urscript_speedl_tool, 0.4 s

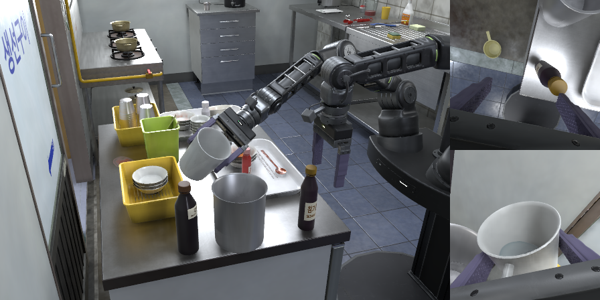R -61 538 1017, -70 33 -63, -67 -62 41, 97. L 259 560 956, 0 100 0, -27 0 96, 110. Camera 777, -1 46 89, 100 1 0

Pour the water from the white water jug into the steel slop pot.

speedl(in_tool([0.015, -0.006, 0.019, 0.00, 0.04, -0.16]), a=5) # right
rq_move(51) # right
speedl(in_tool([0.000, 0.000, 0.000, 0.00, 0.00, 0.00]), a=5) # left
rq_move(0) # left
